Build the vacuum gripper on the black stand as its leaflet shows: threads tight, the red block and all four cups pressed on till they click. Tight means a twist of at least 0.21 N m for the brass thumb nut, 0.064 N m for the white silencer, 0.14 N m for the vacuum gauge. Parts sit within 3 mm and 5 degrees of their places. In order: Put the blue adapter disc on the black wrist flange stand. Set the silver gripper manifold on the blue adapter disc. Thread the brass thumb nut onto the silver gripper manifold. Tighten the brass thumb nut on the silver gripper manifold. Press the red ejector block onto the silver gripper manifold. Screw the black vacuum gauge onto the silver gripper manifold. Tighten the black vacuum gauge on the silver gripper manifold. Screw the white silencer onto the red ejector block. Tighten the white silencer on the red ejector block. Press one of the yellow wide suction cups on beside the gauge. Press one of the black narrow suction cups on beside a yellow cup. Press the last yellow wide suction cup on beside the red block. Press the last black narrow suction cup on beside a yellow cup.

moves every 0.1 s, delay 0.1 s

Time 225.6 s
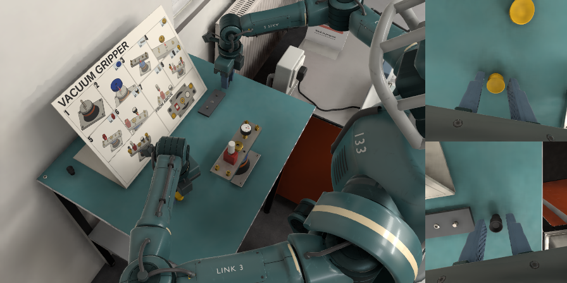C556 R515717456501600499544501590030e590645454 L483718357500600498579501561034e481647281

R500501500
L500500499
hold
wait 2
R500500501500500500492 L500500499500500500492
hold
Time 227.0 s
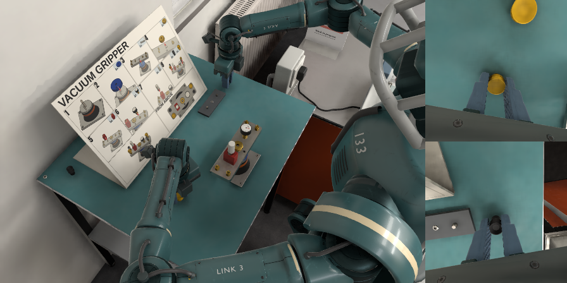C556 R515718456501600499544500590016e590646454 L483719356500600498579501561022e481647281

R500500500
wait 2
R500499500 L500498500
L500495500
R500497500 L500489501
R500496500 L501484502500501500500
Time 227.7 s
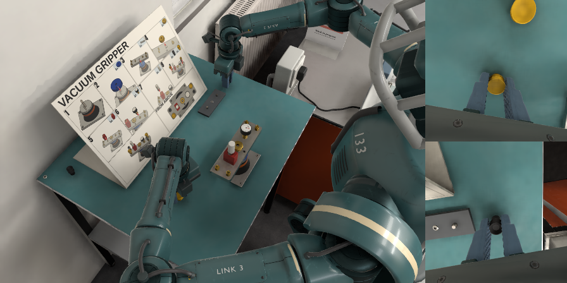C556 R515717456501600499544500590016e590645454 L483717356500600498579501561022e481647281

R500496500 L503478507500502500500
R500495500 L505473514500503500500e497485512
R500494500e500495501 L508467522500504500500e498484521
R500492500 L510463527499505500500e497484526
R501490500500499500500 L510462529500506500500
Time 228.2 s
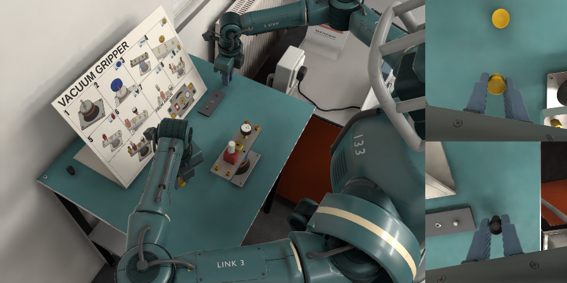C556 R515714456501600499544501590016e590643454 L486702364500600498582501557022e480639289

R503491500 L511463530500506500500
R504488500500498500500 L514468531500506500500
R505486500500498500500 L518475533500506500500
R507485500500497500500 L524486535500506500500
R508484500500496500500 L529495535500507500500
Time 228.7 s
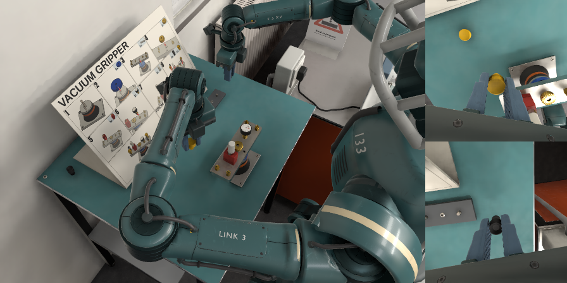C556 R517707456501600499541500591016e594640456 L496685383500600498589501546022e481633307

R509482500500496500500 L533499534500507500500e510497537
R510481500500496500500 L535500532501506500500e512496536
R511480501500495500500 L539500529501505500500e514496535
R511481502499495499500 L542500524500504500500
R511481502499496499500 L542501519500504500500
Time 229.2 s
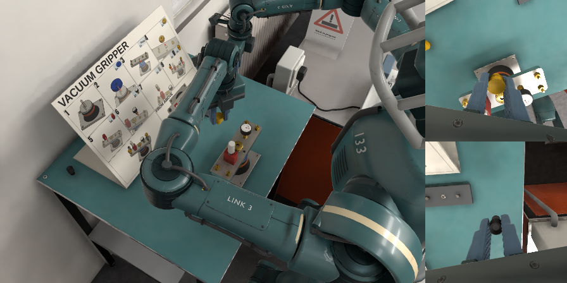C556 R522698456501600499533500594016e600635458 L514685398499600498593501537022e489632328

R511482500500496500500 L538503515500503500500
R510483500500496500500 L527506510501502499500
R509485500500496500500 L515510505
R506488500500497500500 L505512501500501500500
R505490500500498500500 L501512500
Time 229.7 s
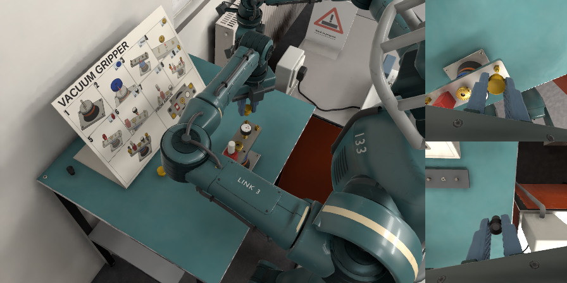C556 R527688456501600499526501597016e605632460 L528689404499600498595501533022e493634336

R504494501 L500509500
R502497500500499500500 L500506500
hold
R500499500
hold
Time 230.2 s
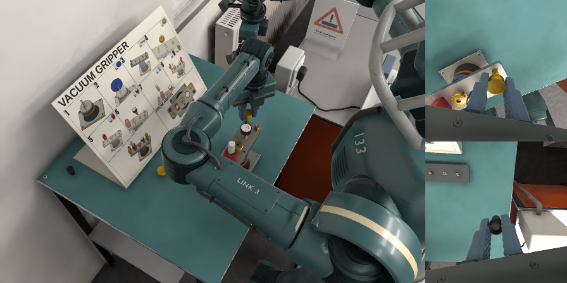C556 R529686456501600499524501597016e606631460 L529692404499600498595501532022e493635336

L499500500
hold
L500501499
L500502499
L500503499
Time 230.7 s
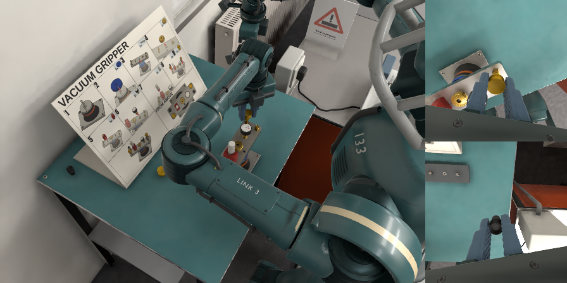C556 R529686457501600499524501597016e606631460 L528692404499600498595501532022e493636335

L499503499
L500503499
L500503499
L500504500
L500504500
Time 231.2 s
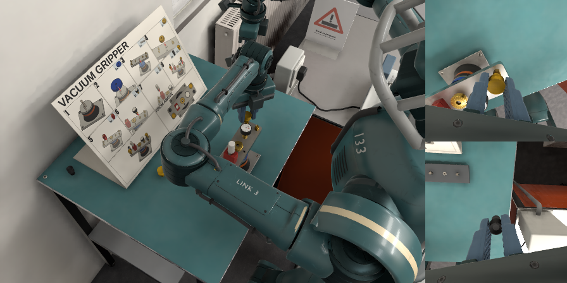C556 R529686457501600499524501597016e606631460 L528694403499600498595501532022e493637335

L500504500
L499504500
L500503500
L500503500
hold
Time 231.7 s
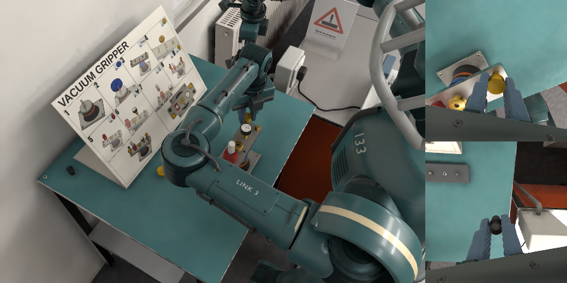C556 R529686457501600499524501597016e606631460 L528695403499600498595502532022e493638335

hold
hold
L499502499
hold
L499503499
L499505499
L499506499
L499507499
L499508499
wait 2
L499507499
L499506499
L499504499
L499502499
L499500499
L499499499
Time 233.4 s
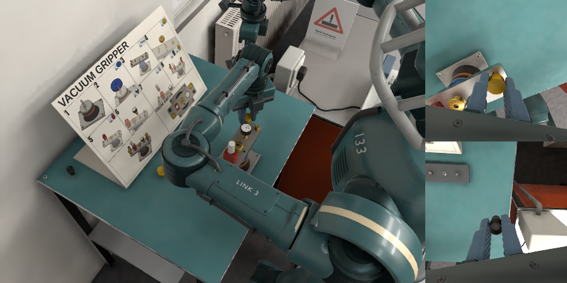C556 R529686457501600499524501597016e606631460 L528696403499600498595501532022e493638335

Le500496500
hold
hold
hold
L499499499500500500515
